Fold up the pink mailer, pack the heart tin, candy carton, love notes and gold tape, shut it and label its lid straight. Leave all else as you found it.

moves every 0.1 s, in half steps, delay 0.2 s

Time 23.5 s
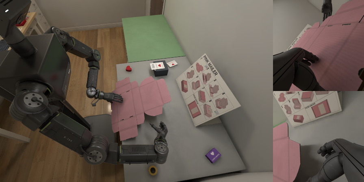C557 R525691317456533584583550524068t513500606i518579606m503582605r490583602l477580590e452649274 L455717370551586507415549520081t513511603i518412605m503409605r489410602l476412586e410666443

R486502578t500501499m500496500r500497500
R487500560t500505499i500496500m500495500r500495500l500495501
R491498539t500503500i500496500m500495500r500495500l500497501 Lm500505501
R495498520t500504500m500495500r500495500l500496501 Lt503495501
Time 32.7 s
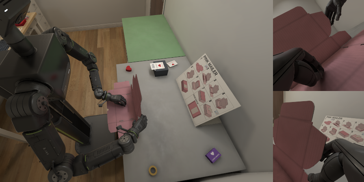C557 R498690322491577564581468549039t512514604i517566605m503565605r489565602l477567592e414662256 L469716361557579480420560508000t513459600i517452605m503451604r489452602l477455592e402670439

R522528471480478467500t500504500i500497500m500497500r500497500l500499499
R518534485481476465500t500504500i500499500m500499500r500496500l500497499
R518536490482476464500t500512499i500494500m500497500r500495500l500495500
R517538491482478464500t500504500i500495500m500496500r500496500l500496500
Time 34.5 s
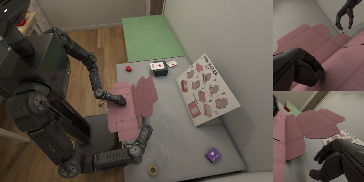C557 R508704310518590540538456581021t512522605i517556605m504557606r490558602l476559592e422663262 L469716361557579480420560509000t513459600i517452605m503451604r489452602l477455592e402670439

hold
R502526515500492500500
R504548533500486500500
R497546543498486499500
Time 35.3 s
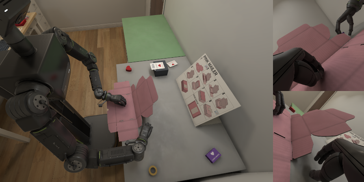C557 R508711316516590541532456584022t512522605i517556605m504557606r490558602l476559592e426665267 L469716361557579480420560509000t513459600i517452605m503451604r489452602l477455592e402670439

R414468511500522500500
R414468523502530501500e399488451
R423472538502538501500i501501500e406490466
R442478554502542501500e418506500
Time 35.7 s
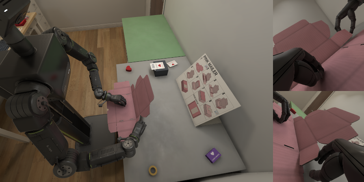C557 R497708318519590539538457582022t512522605i517556605m504557606r490558602l476559592e413666261 L469716361557579480420560509000t513459600i517452605m503451604r489452602l477455592e402670439

R460484567503544499500e424532545
R481488577504542498500
R497496582505540496500
R514508578506536494500
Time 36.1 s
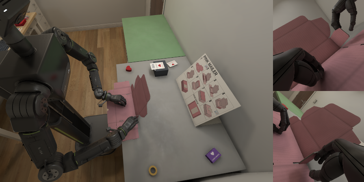C557 R486704325526590534556457571022t512522605i518556605m504557606r490558602l476559592e398667260 L469716361557579480420560509000t513458600i517452605m503451604r489452602l477455592e402670439

R522518567507532492500
R514504539505520491500i500501500
R502480508504508493500
R490456482502498497500i500502500
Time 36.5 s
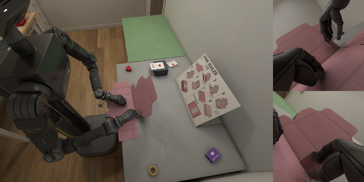C557 R487704338536588530569453555022t512522605i518556605m504557606r490558602l476559592e390676280 L469716361557579480420560508000t513459600i517452605m503451604r489452602l477455592e402670439

R485446470500490500500t500498500i500504500m500503500r500502500l500502500
R481454477496482502500i500504500
R481468489490476505500t500498500
R481488505486468508500t500496500i500503500m500504500r500504500l500504500
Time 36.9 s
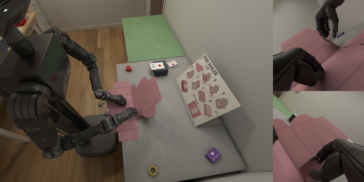C557 R486699338539587531568450553024t512521605i518558605m504557606r489558602l476560592e387676280 L469716361557579480420560508000t513459600i517452605m503451604r489452602l477455592e402670439

R483502516482464510500t500497500i500501500m500502500r500502500l500502500e554486458
R485510521481460512500t500493500i500505500m500506500r500506500l500506500e561486464
R487512522478458513500t500498500i500501500m500502500r500502500l500502500
R486512524478458513500t500494500i500506500m500506500r500506500l501505500
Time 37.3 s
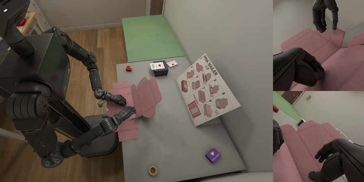C557 R483696337531590530560457567031t512518605i518562605m504562606r489562602l476563592e393673271 L469716361557579480420560508000t513459600i517452605m503451604r489452602l477455592e402670439

R486512524478458513500t500498500i500501500m500501500r500502500l501502500
R483514525478458513500t501493500i500507500m500506500r500507500l500506500
R481516524478458513500t501498500i500501500m500501500r500501500l500502500
R482516526480458514500t500494500i500506500m500506500r500506500l500506500
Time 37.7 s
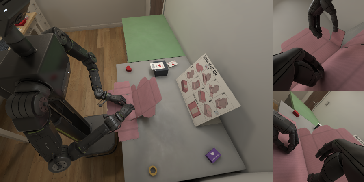C557 R480698341518595524544470585041t512513605i518566605m503566606r489567602l477568592e404671267 L469716361557579480420560508000t513459600i517452605m503451604r489452602l477455592e402670439

R483518525478460513500t500498500i500502500m500502500r500501500l500501500
R487532522477464512500t500493500i500507500m500507500r500507500l500505499
R491548518475472511500t500492500i500507500m500508500r500508500l500505498
R494566513479482508500l500506498
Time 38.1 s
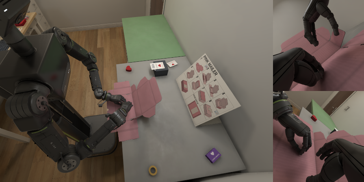C557 R476701345506599515524484596051t513508605i518571605m503571606r489572602l477575592e415669268 L469716361557579480420560508000t513459600i517452605m503451604r489452602l477455592e402670439

R498572508482490506500i500503500l500504498
R498566503
R499552502
R500532500498500499500
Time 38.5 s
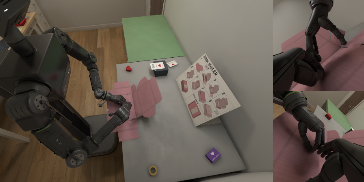C557 R475711347500600502511498599065t512500605i518578605m503579606r489579602l477578591e422669272 L469716361557579480420560508000t513459600i517452605m503451604r489452602l477455592e402670439

R499526497t500501500
hold
Rt500502500
Rm500502501
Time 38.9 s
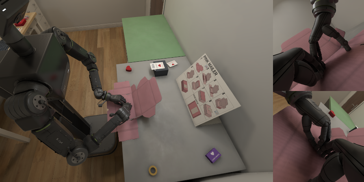C557 R475714348501600501511499599067t512498605i518578605m503577604r489579602l478577591e422670274 L469716361558579480420560508000t513458600i517452605m503451605r489452602l477455592e402670439

Rt501503500i500501500m500503501
L490494501501498503500r500501499
L469456500501496503500t500509503i500501499m500501500r500500499l500497500
Rt501504501m499503502 L440436499502496497500t499516504i500494500m500496500r500493500l500490500
Rt500504501i499500500m499503502 L412440496503498490500t500514503i500491501m500492501r500492501l500489500e455500520
L386466495508502484500i500493501m500494500l501494500
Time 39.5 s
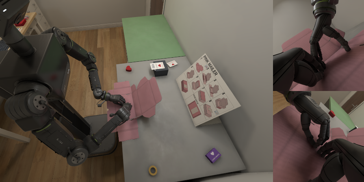C557 R475714348500600501511499599067t513499604i518579605m504578604r489579602l478577591e422670274 L467714361557580481420559508000t513463602i517453605m503452605r489453602l477454592e401670440

Rm499504502 L373488493510504480500t500510501i500492501m500492500r500492500l501492500e417508506
Rt500505501 L375506495509504477500t500504500i500497500m500497500r500496500l500495500e403508498
L391526495506504478500t500508500i500493500m500493500r500492500l500491500e402508488
L428544499503504479500t500510500i500491500m500491500r500491500l500490500e419508479
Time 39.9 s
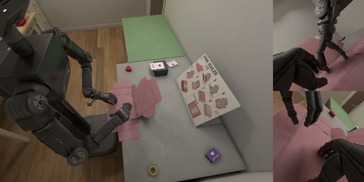C557 R475714348500600501511499599067t513499604i518579605m504578604r489579602l477577591e422670274 L450706360563576483425565510021t513477605i517444605m503444605r489444602l477444592e391671443

L476562502501502482500e455510473
Rt501506500m499505502 L511550504500502488500
L534514506
L541472506500500500500
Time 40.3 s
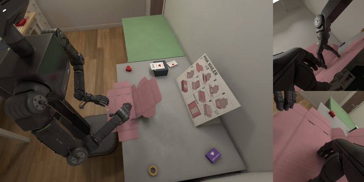C557 R475714348501600501511499599067t512499604i517579605m503578605r489579602l477577591e422670274 L436712360572568484434574514041t513487605i517434606m503434605r489434602l477432592e377672440

Rt501506501m499505503 L541440509501500505500
L550428509503500514500
L569430514505500519500t499496500
L587444515504500524500t498491500e541492518
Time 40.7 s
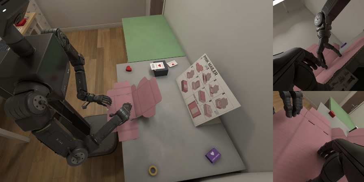C557 R475714348501600501511499599067t512499604i517579605m503578605r489579602l477578591e422670274 L441710361573567484435575514047t513492605i517433606m503433605r489432602l477431592e379672440

Rt501505501m501504502 L599462513505500526500t498487500e558496509
L600486512507500530500t497486500e567498501
L599508511507500530500t497484499e569498495
Rt501504501m501504502 L581520509506500525500t497484499
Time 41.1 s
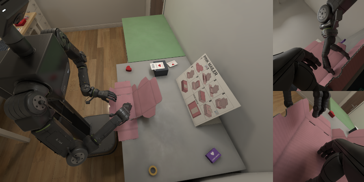C557 R475714348501600501511499599066t512501604i517579605m502579605r489579602l477578591e422670273 L453701363563576486426565516053t514498604i517433606m503432605r489432602l477431592e384671444

Rm502504502 L552516506t498486499
L512496500502500513500
Rt500502500i500499500m501503501 L468472495503500518500t498490499
Rt500505500i500497500m501500500 L438456491506502525500
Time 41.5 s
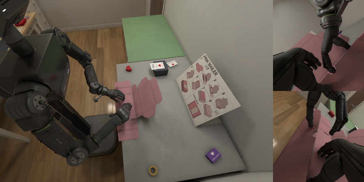C557 R475714348501600501511499599066t513501605i517579605m503579606r489579602l477578591e422670274 L465703364551585489417553518044t513489604i517433606m503432605r489432602l477431592e393670443

Rt500510501i500494501m500498500 L423452488508502528500t499497499
Rt500511500m500497500 L449462500508504528500i500501500m500501500r500501500e484506495
Rt500508501i500498501m500498501 L500478519507504527500t500501500e497500501
Rt500506500 L551492540507506523500t501505501i500502500m500502500r500502500l500502500e527488517
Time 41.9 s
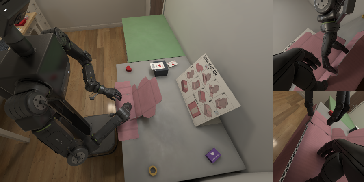C557 R475714348501600500511499599065t513500605i517577605m503579605r489579602l477578590e422670274 L457697363541591491411542519035t511481604i517433606m503432605r489432602l477431592e392670443

Rt500504500i501499500m501498500 L585500553506508520500t501506501
L582500550504508516500t501505501
Rt500503501i501500500m500499501 L556498531
Rt499503501
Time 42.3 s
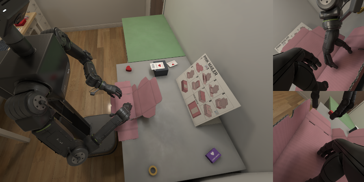C557 R475714348500600501511499599065t513500604i517577606m503579605r489579602l477578590e422670274 L460695368527596494407528523037t512484604i517434606m503434605r489434602l477432592e395669445

Rm500500501
Rt499502500i500501500
hold
hold
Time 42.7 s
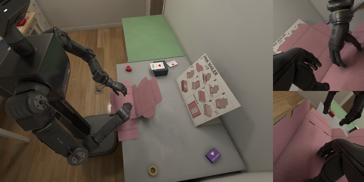C557 R475714348500600501511499599065t513500605i517577606m503578605r489579602l477578590e422670274 L467694372523597494406524526039t512487605i517435606m503434605r489434602l477433592e399667447

hold
L503502499
L504504498
hold
L504504498
Ri501501500
hold
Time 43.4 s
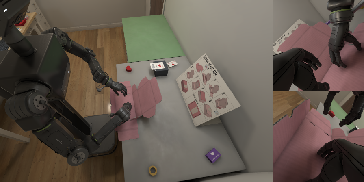C557 R475714348500600501511499599065t513499604i517577605m503578605r489579602l477578590e422670274 L467695372523597494406524526039t512487605i517435606m503434605r489434602l477433592e400667447

L503500499
L502500504t500498500i500503500m500502500r500502500
L508504537497508493500t501496500m500501500l500502500
L513508583494516487500t500499500m500501500l500499500
Rt499501500 L518508618491524483500t500498500i500503500m500501500r500504500l500504500
L518508632489528479500t501489498i500507499m500504499r500506500l500506500
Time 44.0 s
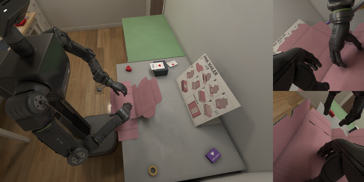C557 R475714348500600501511499599066t513500604i517577605m503579605r489579602l477578590e422670274 L468695373524597493407525527036t512485605i517437606m503436605r489435602l477433592e399666449

L520510638489530479500t500497500i500504500m500504500r500504500l500501499
L520512641489530479500t500497500i500503500m500505500r500504500l500503499
L533518627491532483500m500504500r500502500l500503500
L549528604494534487500t500494499i500504499m500501500
